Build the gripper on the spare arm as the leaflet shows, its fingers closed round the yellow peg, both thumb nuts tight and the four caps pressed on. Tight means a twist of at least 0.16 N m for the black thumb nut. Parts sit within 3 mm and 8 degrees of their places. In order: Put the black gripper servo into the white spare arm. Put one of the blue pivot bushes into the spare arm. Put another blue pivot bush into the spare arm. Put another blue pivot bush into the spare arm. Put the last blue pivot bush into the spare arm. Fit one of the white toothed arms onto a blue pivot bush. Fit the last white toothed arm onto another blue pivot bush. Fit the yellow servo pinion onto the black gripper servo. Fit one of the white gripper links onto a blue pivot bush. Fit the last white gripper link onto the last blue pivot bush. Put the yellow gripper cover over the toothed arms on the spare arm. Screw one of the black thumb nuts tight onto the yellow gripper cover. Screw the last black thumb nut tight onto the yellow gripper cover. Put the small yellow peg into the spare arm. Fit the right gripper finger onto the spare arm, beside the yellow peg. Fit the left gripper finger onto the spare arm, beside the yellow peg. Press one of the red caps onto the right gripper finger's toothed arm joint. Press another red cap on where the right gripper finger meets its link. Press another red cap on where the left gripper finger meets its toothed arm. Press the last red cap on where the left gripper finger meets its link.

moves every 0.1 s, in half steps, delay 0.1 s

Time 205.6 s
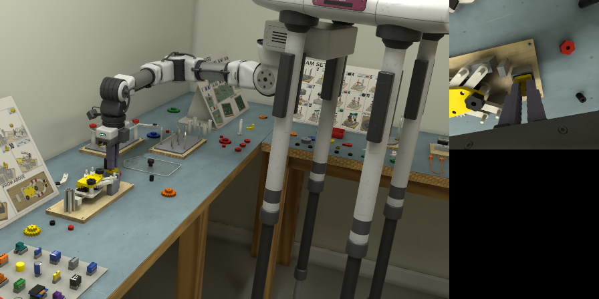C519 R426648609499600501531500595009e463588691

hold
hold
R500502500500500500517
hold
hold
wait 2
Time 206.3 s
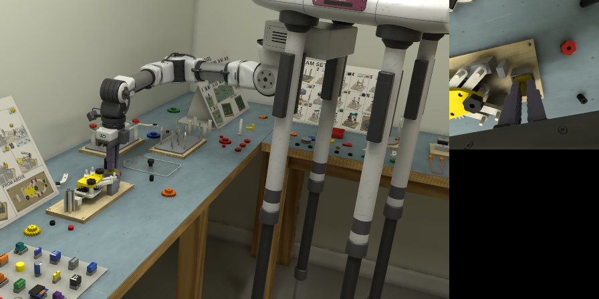C519 R427649609499600501531500595023e463588691

hold
R500496500
R500476500
R499454504
R499446526
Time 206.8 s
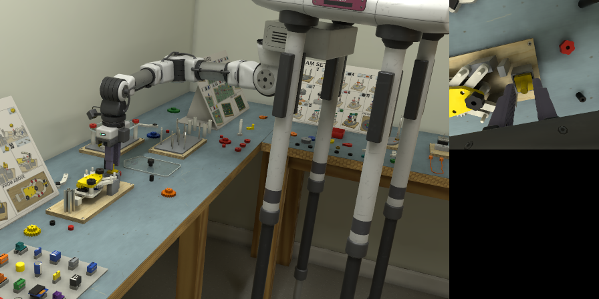C519 R426645609499600500531500595026e463586691

R498452557502500502500
R499464592503498507500e546482571
R500472616502498509500e564490585
R499478631502498509500
R498480636504498511500
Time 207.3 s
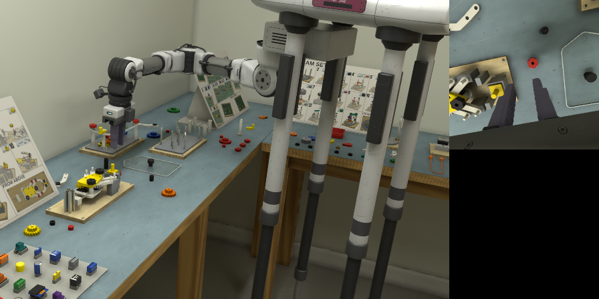C519 R426635632493600502530500595026e475581709

R499486639504496511500
R499488641504496511500
R497490640504498511500
R499490641504498511500
R499492641504498509500
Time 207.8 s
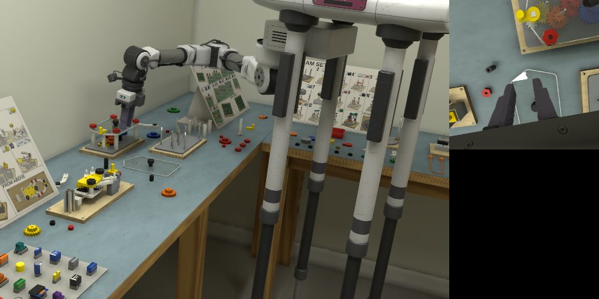C519 R426632667483598505528500596026e500579728

R499496643504498511500e594510538
R497498642504498511500
R497500640502496511500
R499504641504496511500
R499508641504498511500
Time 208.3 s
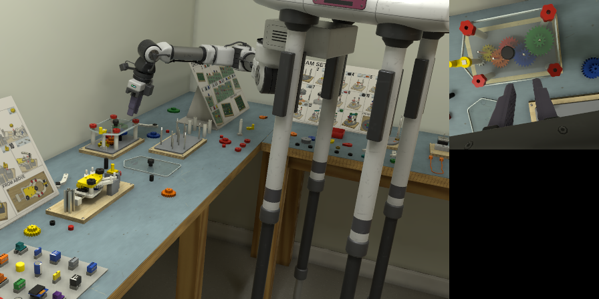C519 R425632703474596506525500597026e522582736

R499510641504498511500
R497514640504498511500
R497520638503498513500
R498526636503498513500
R499536633504498511500
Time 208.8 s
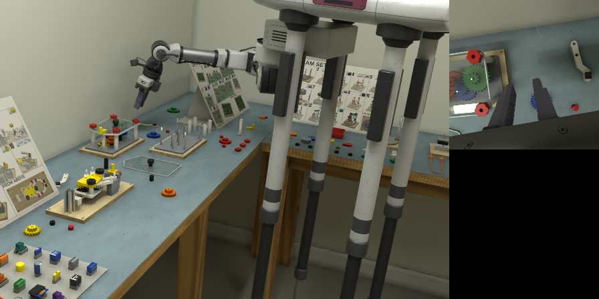C519 R424636739465593508523500597026e535586737

R498546624502498509500e511540496
R499558602502498509500
R498564577503498507500
R499558545
R498548520502500502500
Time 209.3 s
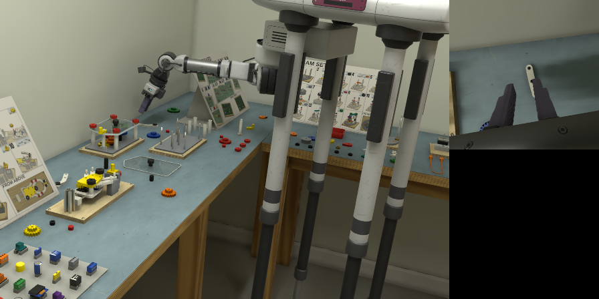C519 R424650762460591509521500598026e536596736

R499528504
R500510502
R500500500
hold
hold
R494512501
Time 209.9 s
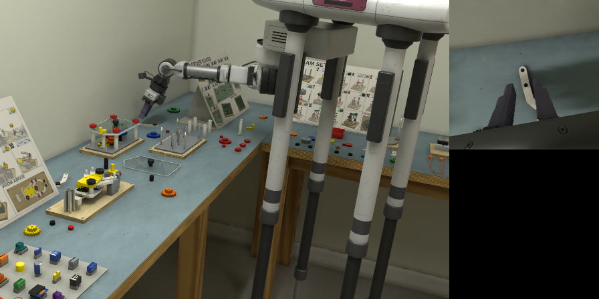C519 R424653763459591509521500598026e536598736

R487522503
R485530503
R485530503
R491528502500500502500
R496522501
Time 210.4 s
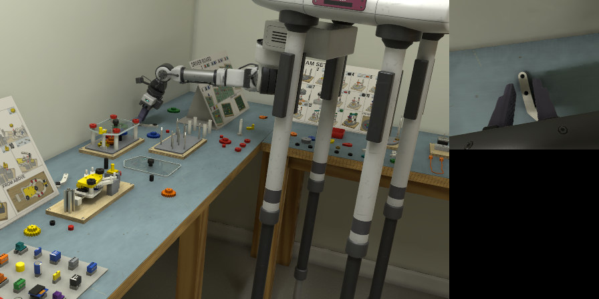C519 R421660764459591509521500598026e532601735

R500516500
R500510500
hold
hold
R500500500500500500474
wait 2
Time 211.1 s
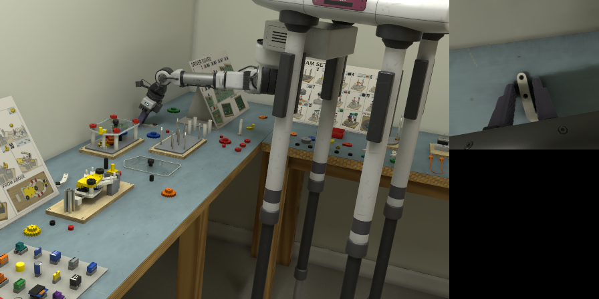C519 R421662764458590509521500598026e532602734

hold
hold
hold
R500496500
R500476498500498500500
R500452490500496500500
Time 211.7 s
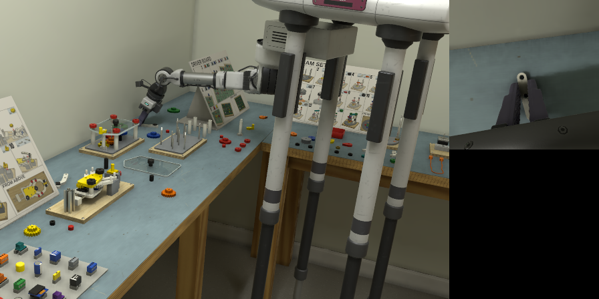C519 R421662764458590509521500598012e533601734

R500428463500490500500
R502418433498482500500
R503422400498474500500
R505434380498468498500
R506448366500464498500
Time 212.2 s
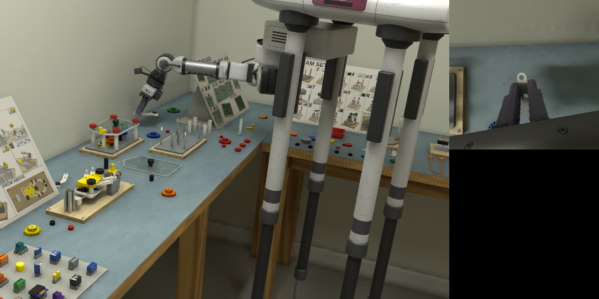C519 R422644748457590503507500600012e536593736

R506454364500462500500
R506464364498464500500
R504470366498464500500
R504476364498462500500e478498499
R505478360500462500500e468502497
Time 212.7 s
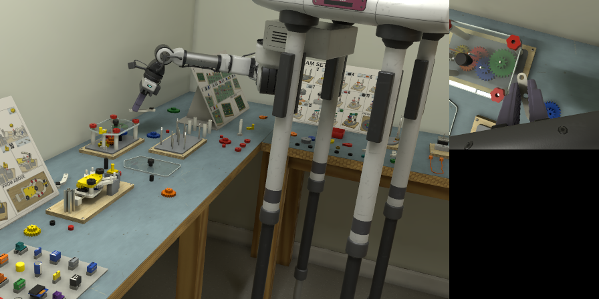C519 R423634715459591490476500597012e535590737

R507480358500462500500e458500495
R508482357500462500500e450494494
R508486357498460500500e444494492
R508490357498460500500
R507492358498460500500
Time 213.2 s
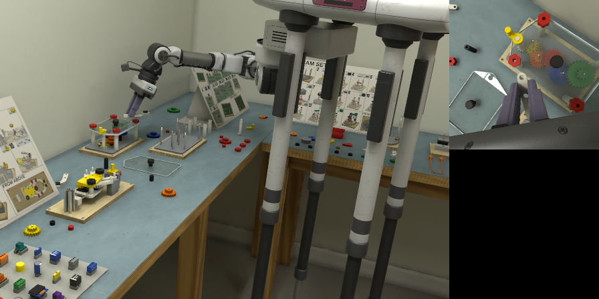C519 R425630679465591477445499584012e522589735

R508494357500462500500
R508496357500462500500
R508498357500462500500
R509502359498462500500
R509504359500462500500
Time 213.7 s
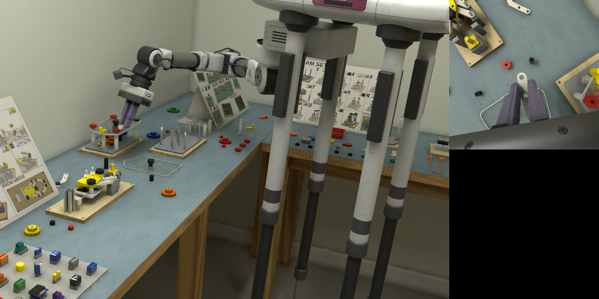C519 R427629643474591467421499561012e500587727

R509508359500462500500
R509512361500460502500
R508518363498462502500
R509524369498464500500
R507532387500470500500e430522424
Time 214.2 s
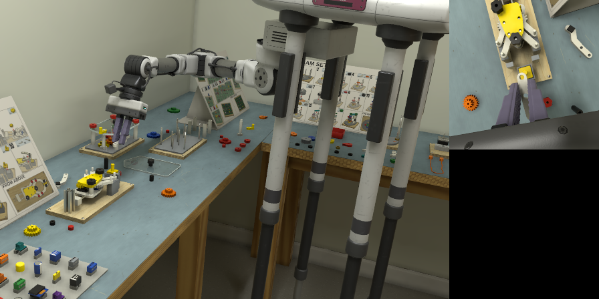C519 R429632607486591460405499531012e476588709

R506538411500476502500
R503540446500484502500
R501538474
R499526494
hold
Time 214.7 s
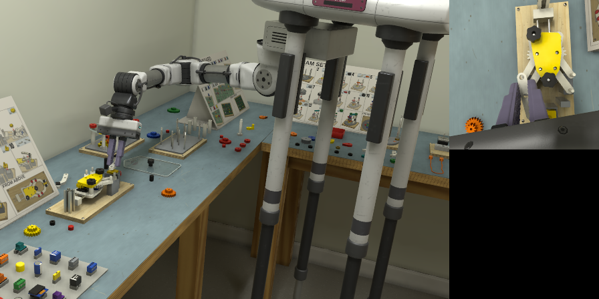C519 R431641591492591459401499516012e468593699

hold
R502500500
hold
R500502500
R500506500498502500500
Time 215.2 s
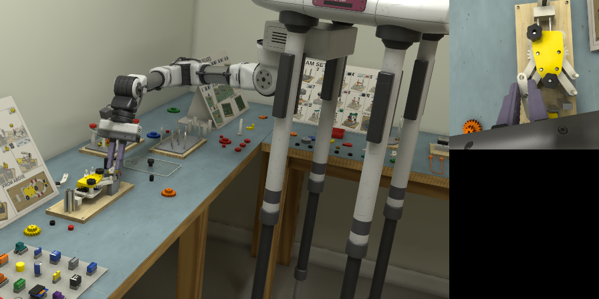C519 R431642591492591459401499516012e469593699

R500510500
R500510502
R498510500
R498510500
R500512500
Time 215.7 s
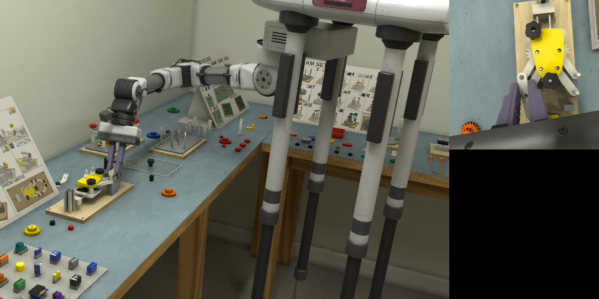C519 R430644591492591458401499517012e469595699

R500512500
R500512500
R500510500
R499510504498498500500
R497508504
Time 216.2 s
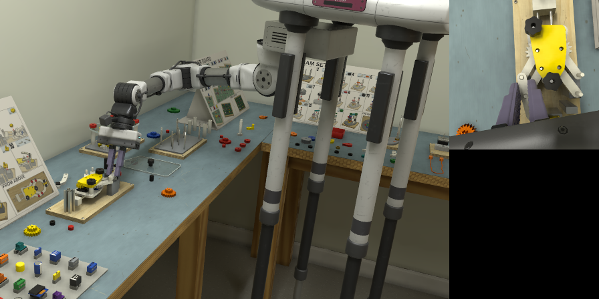C519 R430647591492590458401499516012e470596699

hold
hold
R500502500500500500512
hold
hold
hold
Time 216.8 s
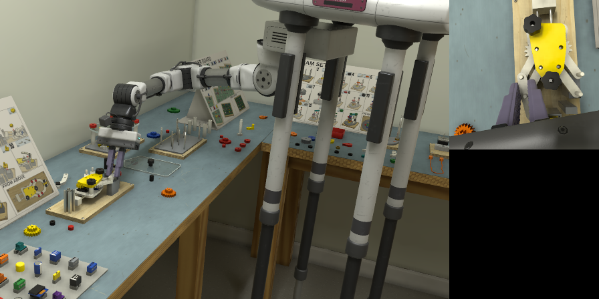C519 R430648592493590458401500516019e470597700

hold
hold
R500498500
R500480500
R498458502
R489446506504516499500
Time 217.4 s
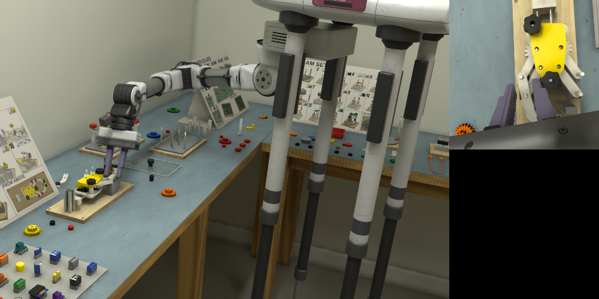C519 R430645592493590457401500516024e470595700

R480448510507536497500
R466462517509560496500
R456478523511576494500
R449492530514588493500e479470473
R446500532512594490500e476476466
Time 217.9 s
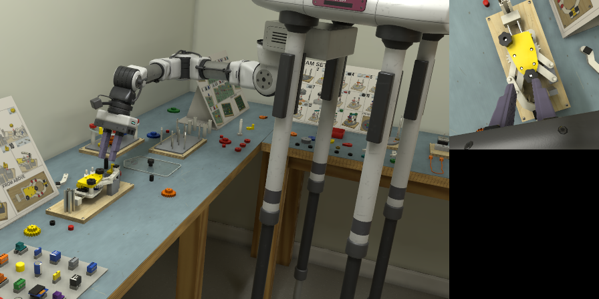C519 R423636596480593470418500557024e466585697

R449506530511598488500e474480460
R451508530509598488500e474484458
R453510531507596487500
R455512529503594486500
R457516528501594486500
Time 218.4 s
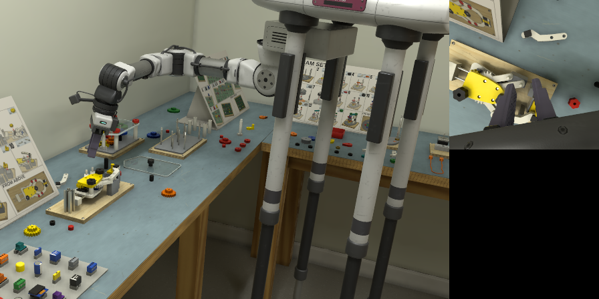C519 R410637603477597497488500599024e460582687

R458516526499592485500
R458520524497592485500
R457522522495594487500
R457526522492596490500
R457528522489594492500
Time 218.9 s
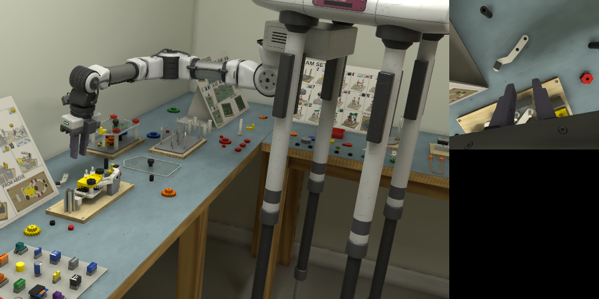C519 R399642609492599507564499577024e457585678

R461532518489586494500
R466536515491574496500
R473538511492556498500
R480536508494538499500
R489526502496520499500
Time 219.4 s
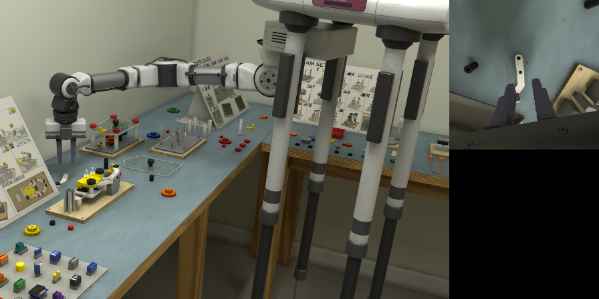C519 R391651613500600501597500523024e456592675

hold
R500502500
hold
hold
R501512506500500500503
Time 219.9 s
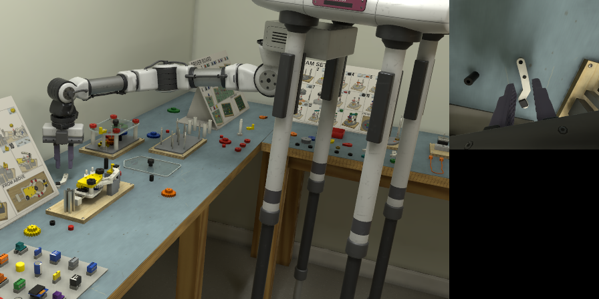C519 R390653614500600500598500517024e456593674

R499526512
R499534516
R499534516502498502500
R499530512
R499526504
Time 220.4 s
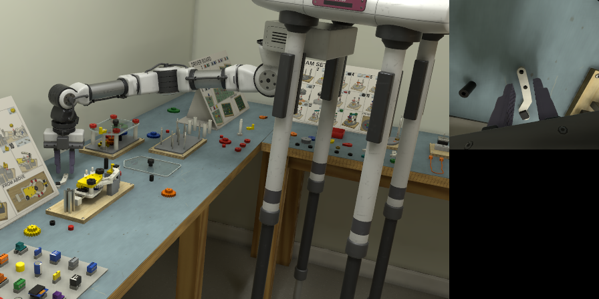C519 R390660617500600500598500518027e458596676

R500518500
R500512498
R500506500
hold
hold
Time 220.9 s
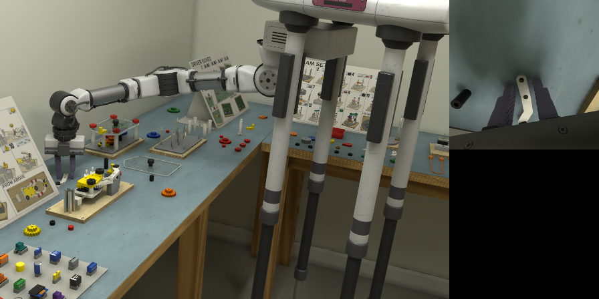C519 R390663617499600500598500518027e458597676

R500500500500500500473
hold
hold
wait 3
R500496500
R500476500
